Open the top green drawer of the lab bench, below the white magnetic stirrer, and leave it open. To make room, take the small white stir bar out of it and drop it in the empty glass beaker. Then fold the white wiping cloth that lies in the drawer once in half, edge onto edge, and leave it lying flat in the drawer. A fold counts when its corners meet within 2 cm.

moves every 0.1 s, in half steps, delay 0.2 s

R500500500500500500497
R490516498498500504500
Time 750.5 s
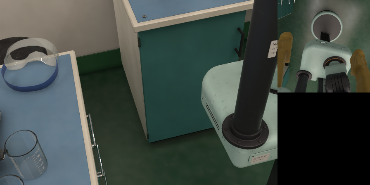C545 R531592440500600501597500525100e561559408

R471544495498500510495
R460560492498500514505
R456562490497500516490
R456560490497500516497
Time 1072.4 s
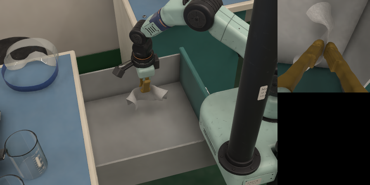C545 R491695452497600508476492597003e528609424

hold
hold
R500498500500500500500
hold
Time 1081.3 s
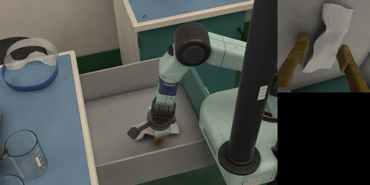C545 R497713425489590543478456587051e519612399

R500496500
R501494498
R502484496496500498500
R503476495492500498500
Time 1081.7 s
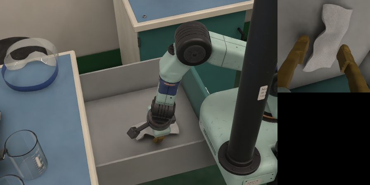C545 R497712424489590543478456587051e520612398

R504472497490500498500
R504474502490500498510
R507476503490500498500
R511478505490500498520
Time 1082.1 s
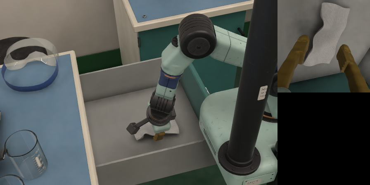C545 R498708424490592539477460589051e522607400

R514480507488500497500
R518480509488500497527
R520480509490500498500
R520480509490500498510
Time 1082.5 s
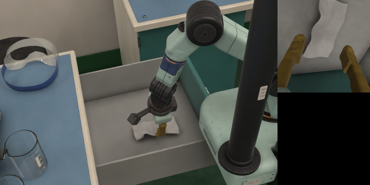C545 R500703424491595531476468592070e526602403

R519480511488502497500
R518482513488502497503
R517484515488500497500
R515484514488498497504
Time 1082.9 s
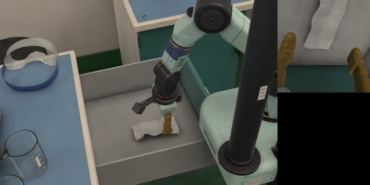C545 R504699427493597523476476594090e531597407

R515486516488500497500
R514486518488500497503
R511486519488500497500
R512488517488500497500
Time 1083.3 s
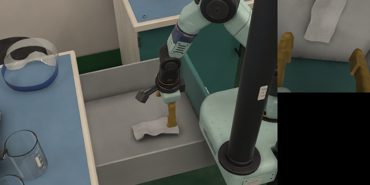C545 R507695430495599515476485596097e535594411

R508494511
R503498504498498499500
hold
R500500500
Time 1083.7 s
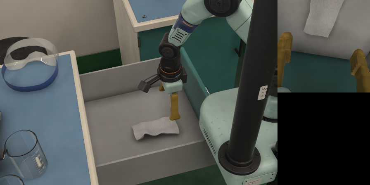C545 R509693433497600507476493597100e537594414

hold
R498502504500492500500
R495504506498478499500
R491506509496468498500
